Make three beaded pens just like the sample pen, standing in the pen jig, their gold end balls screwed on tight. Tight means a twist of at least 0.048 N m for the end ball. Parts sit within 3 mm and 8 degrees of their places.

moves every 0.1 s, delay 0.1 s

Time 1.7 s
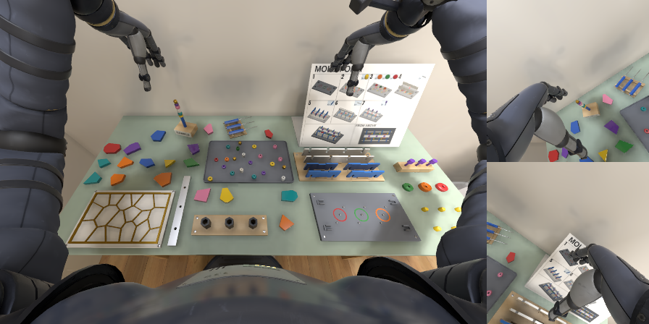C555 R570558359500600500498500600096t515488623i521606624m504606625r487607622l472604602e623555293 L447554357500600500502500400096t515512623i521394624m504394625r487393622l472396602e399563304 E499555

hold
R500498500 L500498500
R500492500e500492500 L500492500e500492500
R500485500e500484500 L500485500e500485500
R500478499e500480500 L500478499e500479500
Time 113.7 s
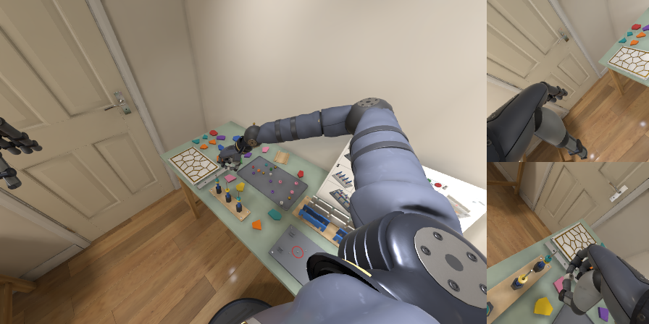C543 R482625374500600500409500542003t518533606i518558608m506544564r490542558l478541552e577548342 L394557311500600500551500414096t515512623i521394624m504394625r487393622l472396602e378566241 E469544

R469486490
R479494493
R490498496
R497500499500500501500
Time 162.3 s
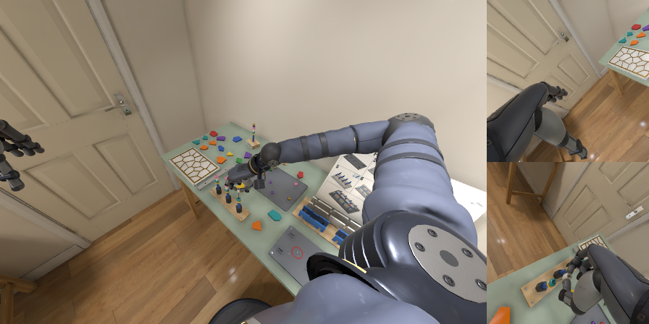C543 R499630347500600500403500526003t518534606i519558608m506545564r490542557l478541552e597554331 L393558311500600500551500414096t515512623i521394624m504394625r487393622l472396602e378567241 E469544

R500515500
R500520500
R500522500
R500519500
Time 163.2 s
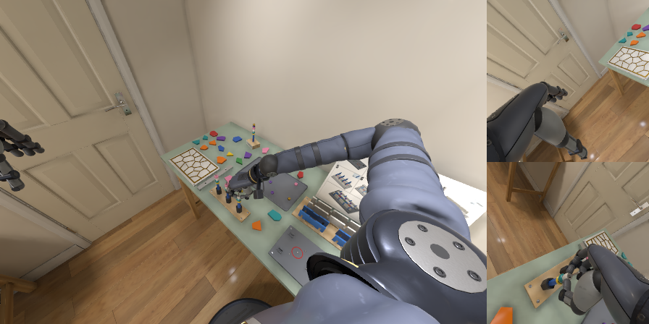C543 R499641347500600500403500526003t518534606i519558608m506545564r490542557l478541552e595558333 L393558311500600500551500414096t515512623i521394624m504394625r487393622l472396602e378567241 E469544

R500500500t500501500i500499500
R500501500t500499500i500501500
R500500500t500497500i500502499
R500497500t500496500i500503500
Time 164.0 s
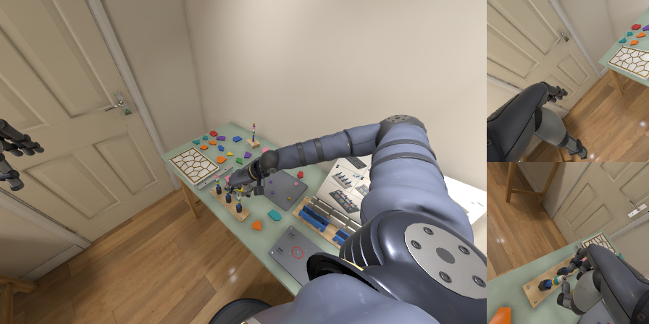C543 R500631347500600500404499527014t518526606i518566608m506544568r490541560l478539554e597554331 L393558311500600500551500414096t515512623i521394624m504394625r487393622l472396602e378567241 E469544

R513493514500507500500m500500505r500500502
R522509522500512500500m500499504r500500502l500500503
R532520527499516500500r500500502l500500502
R539523529500518500500r500500502
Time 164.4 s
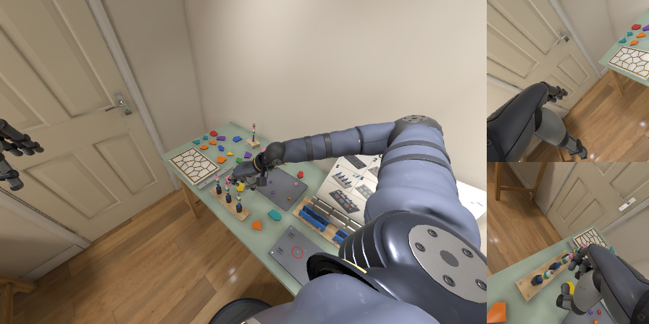C543 R506632354499600500408499539015t518526606i517568608m506543573r490541563l479539559e603555327 L394558311500600500551500414096t515512623i521394624m504394625r487393622l472396602e378567241 E469544

R544523527500519500500r500500502
R546522525500519500500
R547520523500519499500
R548519522500519499500r500499501
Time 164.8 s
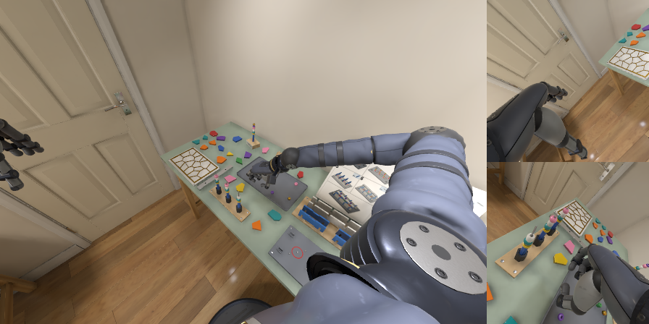C543 R525642365499600500422500563015t518526606i517568608m506543574r490541565l479539560e610558320 L393558311500600500551500414096t515512623i521394624m504394625r487393622l472396602e378567241 E469544

R549519521501518500500
R550518520501518500500
R551516519500519500500
R551516519500519500500
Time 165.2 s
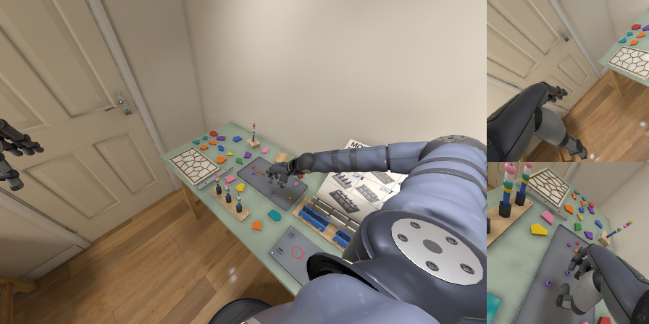C543 R549650375499600500446500584015t518526606i517568608m506543574r490540566l479539560e616558313 L393558311500600500551500414096t515512623i521394624m504394625r487393622l472396602e378567241 E469544

R550516518500519499500
R548515517500518499500
R538514513500515500500
R527512508500510500500
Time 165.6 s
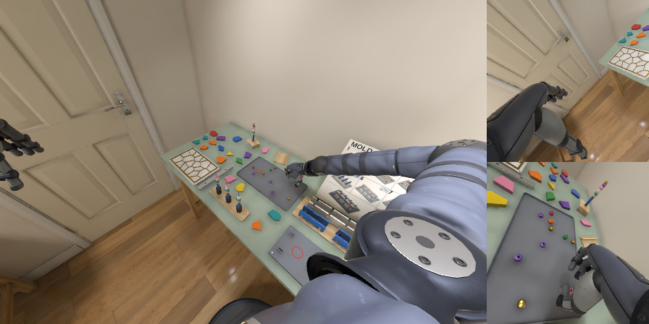C543 R569657382499600500469500595015t518526606i517568608m506543574r490540566l479539560e617558311 L393558311500600500551500414096t515512623i521394624m504394625r487393622l472396602e378567241 E469544

R513507504501505499500
R504502501501502499500
hold
R500499500500500500500
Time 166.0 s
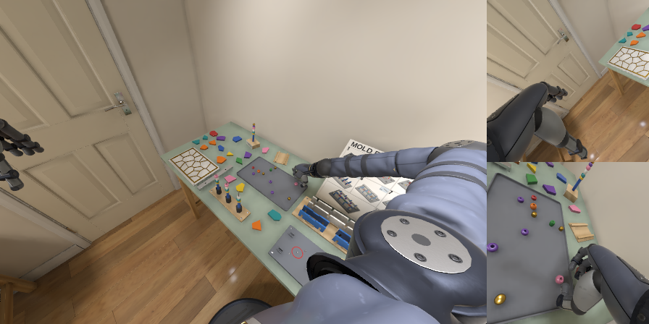C543 R573659383500600500474500597015t518526606i517568608m506543574r490540566l479539560e617559311 L393558311500600500551500414096t515512623i521394624m504394625r487393622l472396602e378567241 E469544

hold
hold
R499507501
R499514501
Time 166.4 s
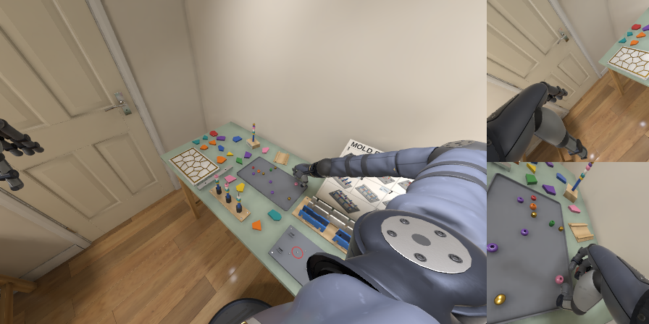C543 R573659383500600500474500597015t518526606i517568608m506543574r490540566l479539560e616559312 L393558311500600500551500414096t515512623i521394624m504394625r487393622l472396602e378567241 E469544

R499516500
R500513500
R500511500
R500509500
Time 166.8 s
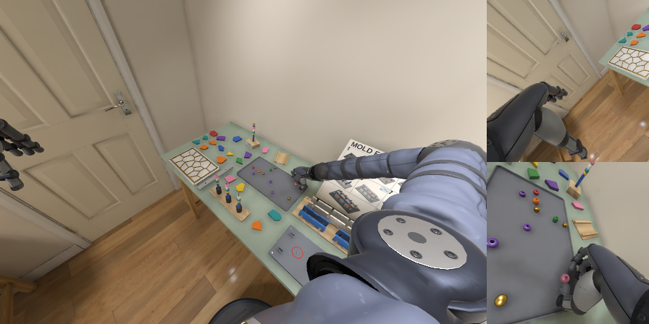C543 R573665383500600500474500596015t518526606i517568608m506543574r490540566l479539560e614561315 L393558311500600500551500414096t515512623i521394624m504394625r487393622l472396602e378567241 E469544

R500506500
hold
hold
hold
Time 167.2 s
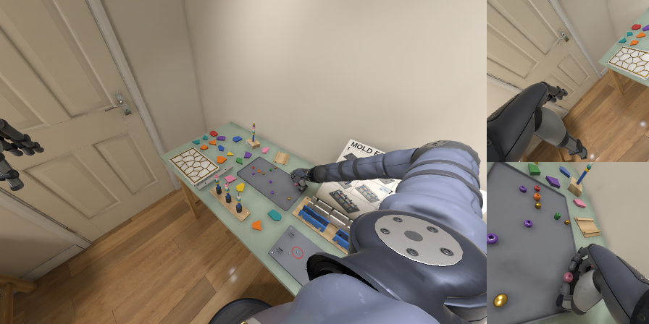C543 R572667384500600500474500596015t518526606i517567608m506543574r490540566l479539560e613562316 L393558311500600500551500414096t515512623i521394624m504394625r487393622l472396602e378567241 E469544

Rt500505500i501495500
hold
Ri500495500
Rt500502500i500495500
Ri500495500
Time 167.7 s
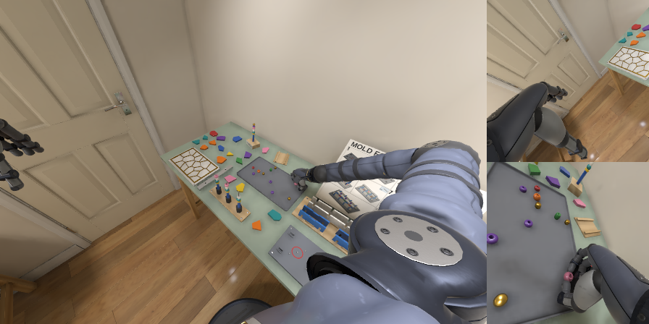C543 R572667384500600500474500596007t518531606i518562608m506543574r490540566l479539560e613562316 L393558311500600500551500414096t515512623i521394624m504394625r487393622l472396602e378567241 E469544

Rt500498500i500499499
Rt500501499i501498498m500500499r500500499l500500499
Rt500503498i501498498m500500497r500500497l501500497
Rt500504498i500496499
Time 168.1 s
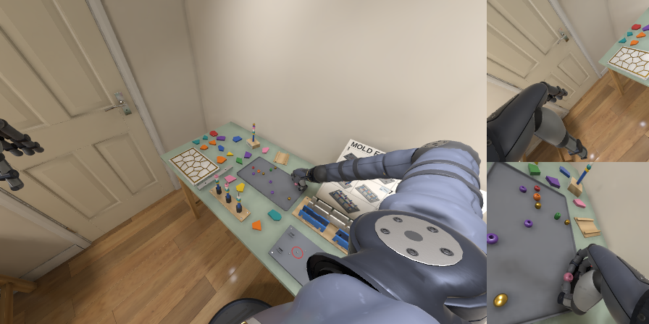C543 R572667384500600500474500596006t518531606i519560607m506543572r490540565l479539559e613562316 L393558311500600500551500414096t515512623i521394624m504394625r487393622l472396602e378567241 E469544

Ri500496499m500500497r500500497l501500497
Rm500500497r500500497
Ri501495498m500500497l500500498
Rm500500497r500500497l500500498
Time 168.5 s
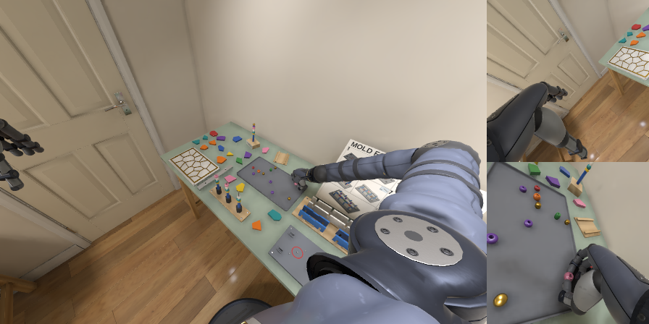C543 R572667384500600500474500596005t518532605i518560608m506543568r490540561l479539555e613562316 L393558311500600500551500414096t515512623i521394624m504394625r487393622l472396602e378567241 E469544

hold
Rm500501498r500501498l500501498
hold
hold
R499490500m500501499r500501499l500501499
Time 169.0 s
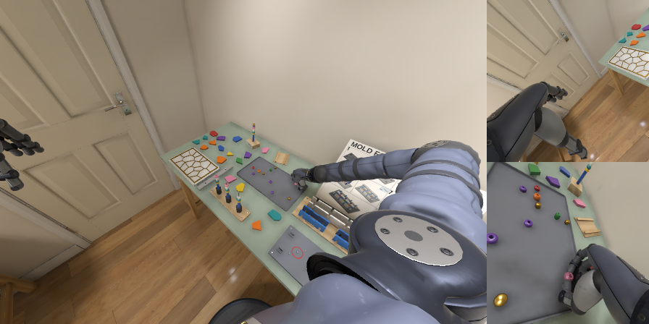C543 R572667383500600500474500596005t518532605i518560608m506544566r490541558l478540553e613562316 L393558311500600500551500414096t515512623i521394624m504394625r487393622l472396602e378567241 E469544

R497481501500501500500
R488476504500502500500
R475475506500503500500t501502500r500501499
R464472505499505500500
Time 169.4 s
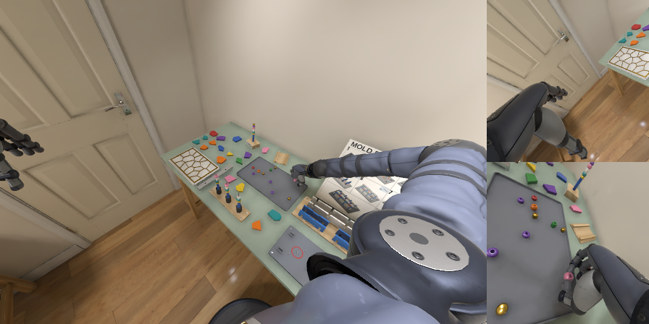C543 R567658385500600500476500597006t518532606i518560608m506545565r490541557l478541552e614560315 L393558311500600500551500414096t515512623i521394624m504394625r487393622l472396602e378567241 E469544

R457470502499506500500
R454471496500505500500
R454472490500505500500
R455473485500506500500
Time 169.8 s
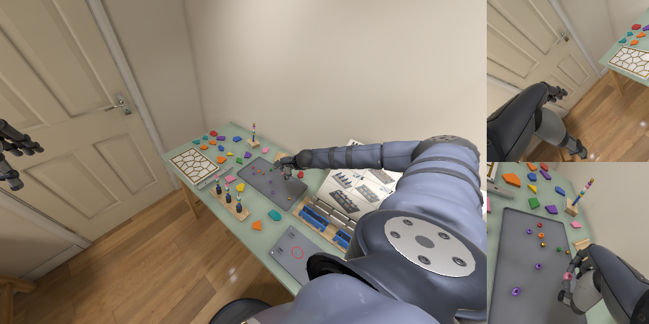C543 R548646384500600500484500599006t518532607i518560608m506545565r490542557l478541552e611560318 L393558311500600500551500414096t515512623i521394624m504394625r487393622l472396602e378567241 E469544

R455474481500506500500e484498517
R456476477500505500500
R457478474500505500500
R459480470500506499500
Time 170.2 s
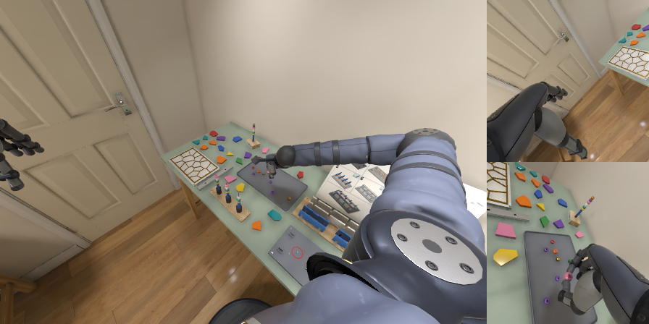C543 R529635374500600500493500600006t518532607i518560608m506545565r490542557l478541552e604560326 L393558311500600500551500414096t515512623i521394624m504394625r487393622l472396602e378567241 E469544

R460480468500506499500
R461481466499505500500e467498523
R461483465499505500500
R463485464500506500500
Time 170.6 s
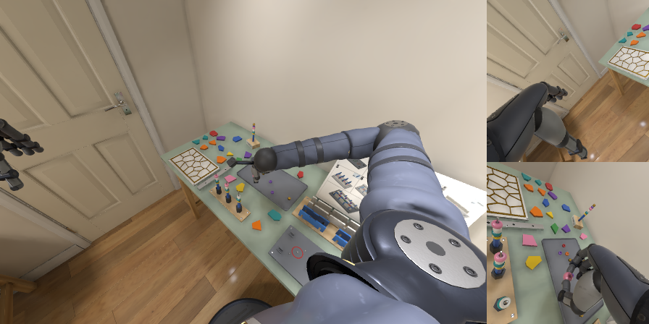C543 R510626358500600500503500600006t518532607i518560608m506545565r490542557l478541552e591559335 L393557311500600500551500414096t515512623i521394624m504394625r487393622l472396602e378566241 E469544

R466488464500505500500
R473493469499504500500
R481498477499503500500
R490500488
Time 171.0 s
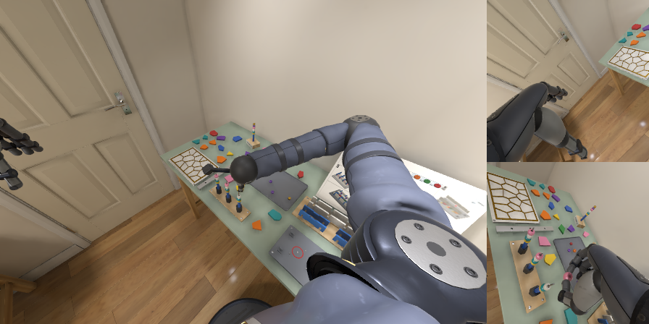C543 R501623347500600500508500600006t518532607i518560608m506545565r490542557l478541552e576561342 L394557311500600500551500414096t515512623i521394624m504394625r487393622l472396602e378566241 E469544

hold
hold
hold
R501508500e499499500
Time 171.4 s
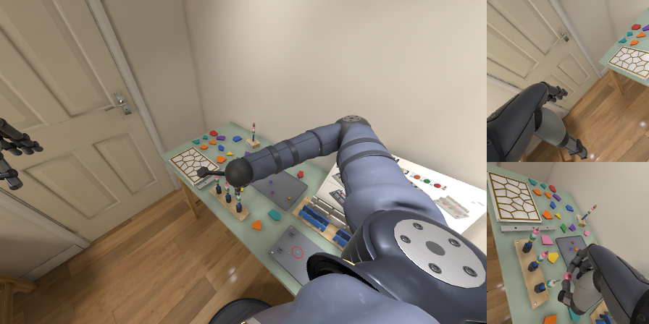C543 R500623346500600500508500600006t518532607i518560608m506545565r490542557l478541552e574561342 L393557311500600500551500414096t515512623i521394624m504394625r487393622l472396602e378566241 E469544

R501515501e500502500
R501516501e499507499
R501513500t499503498e499508499
R501511500e499504500
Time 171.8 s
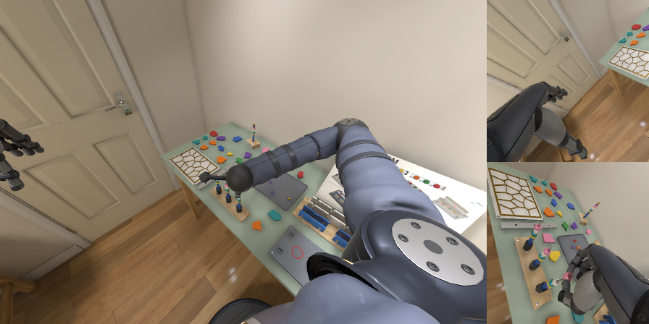C543 R500630346500600500508500600006t518532606i518560608m506545565r490542557l478541552e574564342 L393558311500600500551500414096t515512623i521394624m504394625r487393622l472396602e378567241 E469544

R501512500e499504500
R500516500
R500519499
R500512499
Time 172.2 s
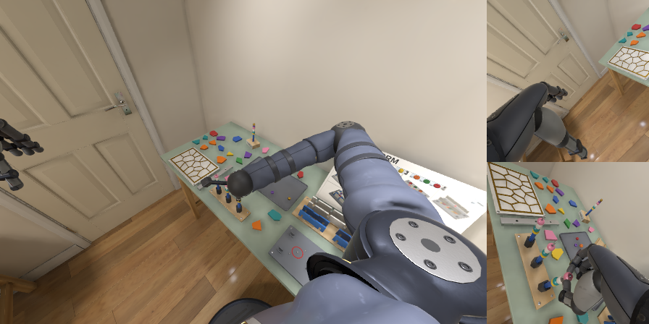C543 R500637346500600500508500600005t517532606i518560608m506545565r490542557l478541552e573566342 L393558311500600500551500414096t515512623i521394624m504394625r487393622l472396602e378566241 E469544

R500504500
hold
hold
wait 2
R500500500t500501499i500498499
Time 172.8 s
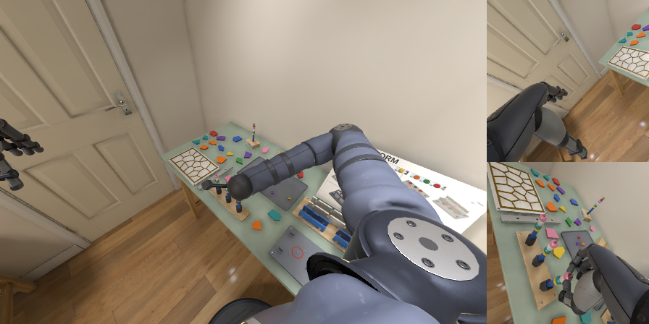C543 R500637346500600500508500600005t517532606i518560608m506545565r490542557l478541552e573567342 L393558311500600500551500414096t515512623i521394624m504394625r487393622l472396602e378566241 E469544

R500501500t500499500i500499500
R500500500t500498500i500501500
R500497499t500497501i500503500
R500486500t500496501i500504499
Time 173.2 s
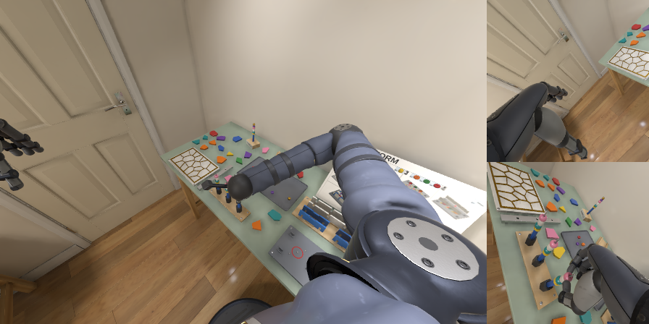C543 R500637346500600500508500600009t517530607i518562608m506545565r490542557l478541552e573567342 L393558311500600500551500414096t515512623i521394624m504394625r487393622l472396602e378566241 E469544

R501476501t500496500i500505500m500499502r500500502l500500502
R505476505t500498499i499504500m500499505r500500504l501498503
R510484510m500499507r500499503l501498503
R520498520m500500506r500497504l500500502
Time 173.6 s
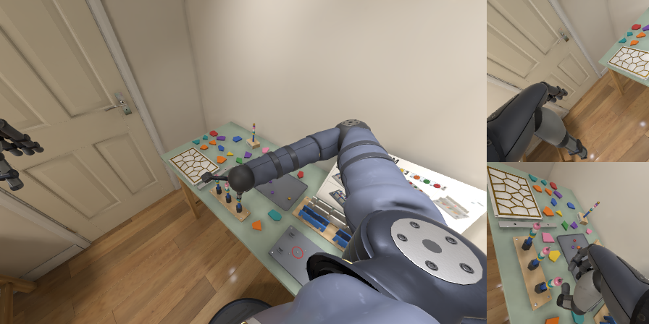C543 R502628349500600500508500600014t517527606i517567608m506544570r490541560l479539555e578563341 L394558311500600500551500414096t515512623i521394624m504394625r487393622l472396602e378566241 E469544

R528511529m500500504r500498504l500500502e531496487
R534520534e532496485
R535523535l500500502
R534525535m500500501r500500502l500500502
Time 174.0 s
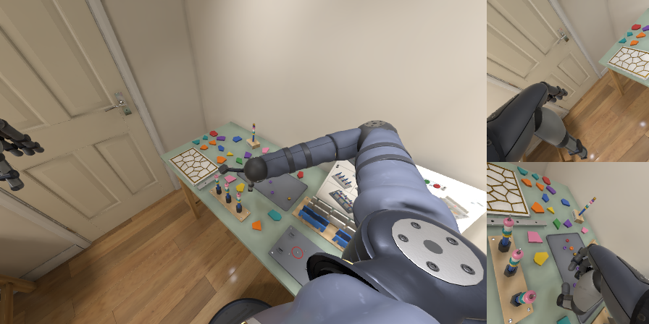C543 R515635362500600500508500600014t517527606i517567608m506544574r490539564l478540557e591562335 L393558311500600500551500414096t515512623i521394624m504394625r487393622l472396602e378567241 E469544

R533526534
R533528534r500501501
R533528534l501500501
R532529533501501500500
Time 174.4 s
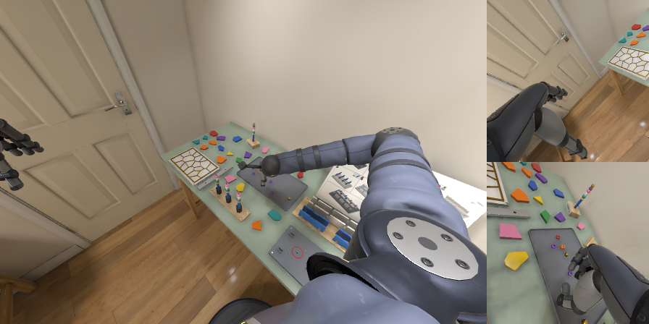C543 R531649379500600499508501600014t517527606i517567608m506544574r490540566l479540559e598564330 L393558311500600500551500414096t515512623i521394624m504394625r487393622l472396602e378566241 E469544

R530528530e502503498
R523525523
R514519515
R507511507
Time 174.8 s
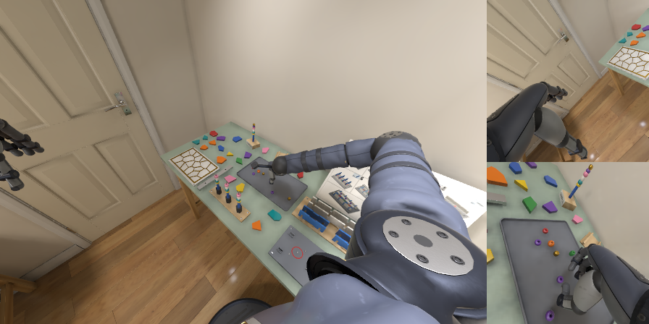C543 R540658387500600500509500600014t517527606i517567608m506544574r490540566l479540559e598566330 L393558311500600500551500414096t515512623i521394624m504394625r487393622l472396602e378567241 E469544

R502504502
hold
hold
hold
hold
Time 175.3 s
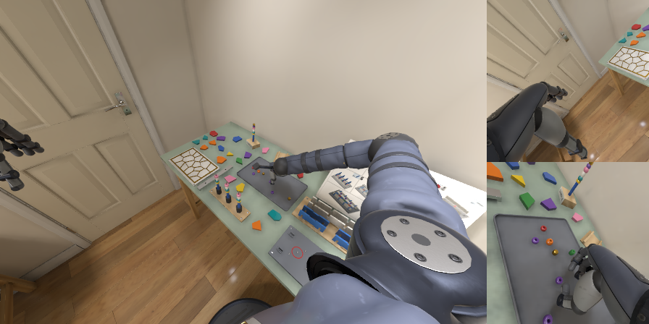C543 R540659388500600500509500600014t517527606i517567608m506544574r490540566l479540559e598566330 L393558311500600500551500414096t515512623i521394624m504394625r487393622l472396602e378567241 E469544

R499506500
R499513500
R500515499
R500513500500499499500
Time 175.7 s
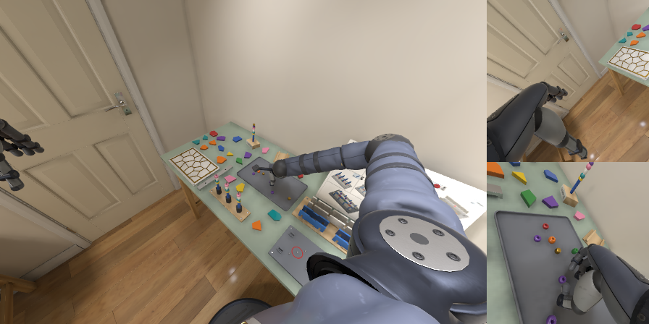C543 R540664388500600500509500600014t517527606i517567608m506544574r490540566l479540559e596568331 L393558311500600500551500414096t515512623i521394624m504394625r487393622l472396602e378567241 E469544

R500511500
R500510499500500500500
hold
hold
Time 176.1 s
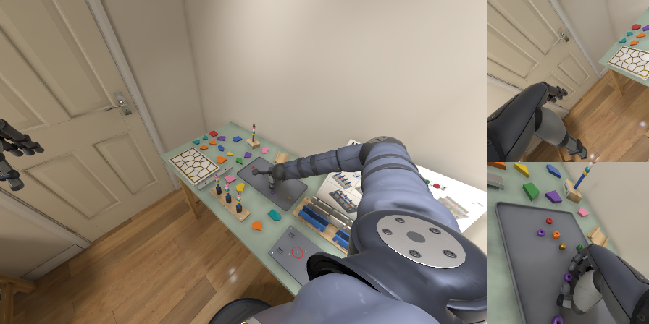C543 R540668387500600500508500600014t517527606i517567608m506544574r490540566l479540559e594570332 L393558311500600500551500414096t515512623i521394624m504394625r487393622l472396602e378567241 E469544

R500500500
hold
Rt500504500i501495500
Rt500505500
Ri501495500
Ri500495500
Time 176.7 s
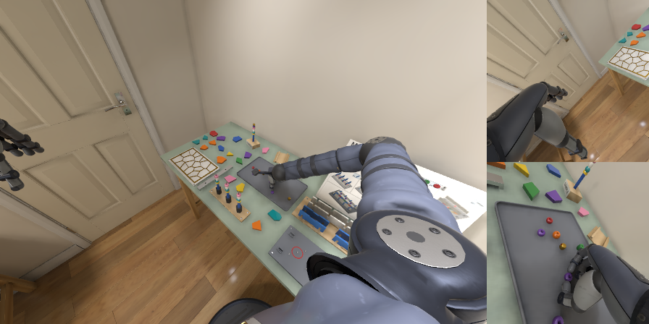C543 R540668388500600500508500600007t518531606i518562608m506544574r490540566l479540559e594570332 L393558311500600500551500414096t515512623i521394624m504394625r487393622l472396602e378567241 E469544

Rt500501500i500495500
Rt500502500i500495500
Rt500500499i500499499m500500499
Rt501502498i501498497m500500497r500500497l500500498
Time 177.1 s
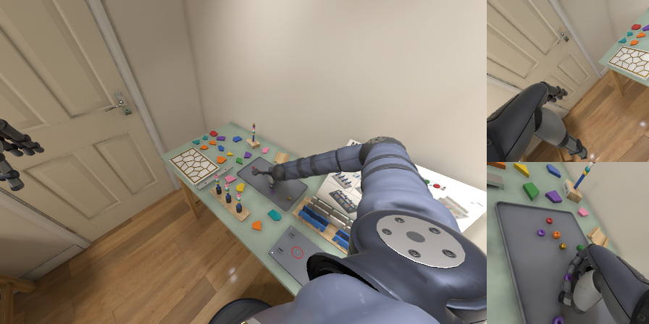C543 R540668388500600500508500600005t517531606i518559608m507544574r490540566l479540559e594570332 L393558311500600500551500414096t515512623i521394624m504394625r487393622l472396602e378567241 E469544

hold
Rt500504499i500496499m500500497r500500497l500500497
Rm500500497r500500497
Rm500500497l500500498
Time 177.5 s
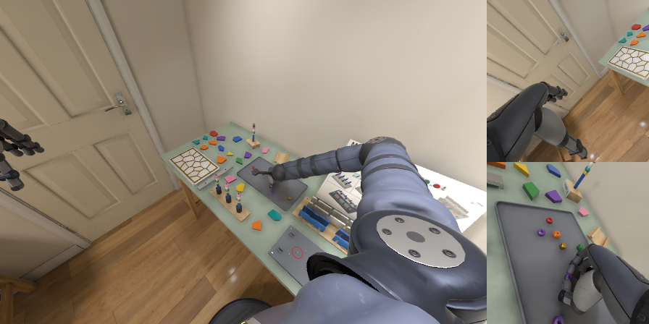C543 R540668388500600500508500600004t518533606i518559608m507544570r491540562l479540556e594570332 L393558311500600500551500414096t515512623i521394624m504394625r487393622l472396602e378567241 E469544

Rm500500497r500500497l500501498
Ri501496498m500500497l500501498
hold
Rm500501498r499501498l500501498
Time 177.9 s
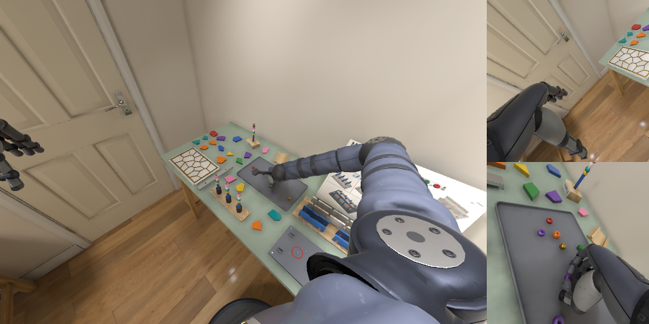C543 R540668388500600500508500600003t518533606i518559608m507544566r491540559l479541554e594570332 L393558311500600500551500414096t515512623i521394624m504394625r487393622l472396602e378567241 E469544

hold
R500498500
R500489500m500500499r500502499
R497479499
R488470493
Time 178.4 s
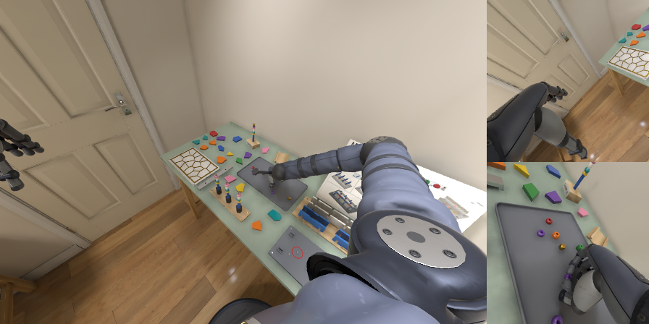C543 R540665387500600500509500600004t518533606i519559608m507545565r490542557l478542552e596568331 L393558311500600500551500414096t515512623i521394624m504394625r487393622l472396602e378567241 E469544

R476465487e501487502
R469465483e494489506
R463468480e488492509
R461470479
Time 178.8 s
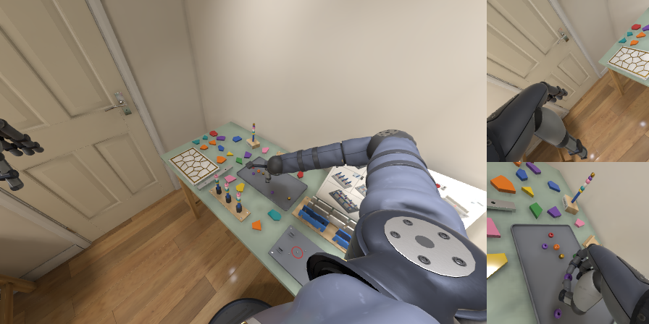C543 R530650382500600500509500600004t518533606i519559608m507545564r490543557l478542552e594564333 L393558311500600500551500414096t515512623i521394624m504394625r487393622l472396602e378566241 E469544

R460471479
R461472478
R460473478
R459473478e468495515
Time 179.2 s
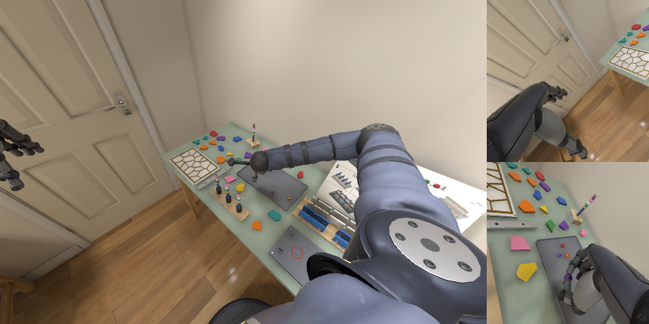C543 R510636371500600500509500600004t518533606i519559608m507545564r490543557l478542552e585563338 L393558311500600500551500414096t515512623i521394624m504394625r487393622l472396602e378567241 E469544

R459474478e466492515
R460475478e465494513
R461478479e463493512
R469486482e468496508
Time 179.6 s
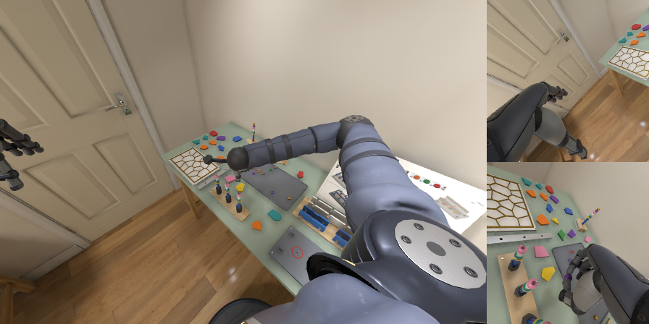C543 R495627363500600500508500600004t518533606i519559608m507545564r490543557l478542552e570560344 L394558311500600500551500414096t515512623i521394624m504394625r487393622l472396602e378567241 E469543

R478494488e477500505
R489498494
R497501498
R500499500
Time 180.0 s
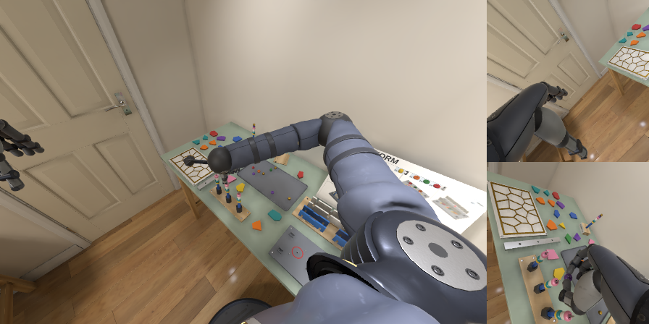C543 R487624359501600500509500600004t518533606i519559608m507545564r490543557l478542552e564560345 L394558311500600500551500414096t515512623i521394624m504394625r487393622l472396602e378566241 E469544

hold
hold
hold
hold
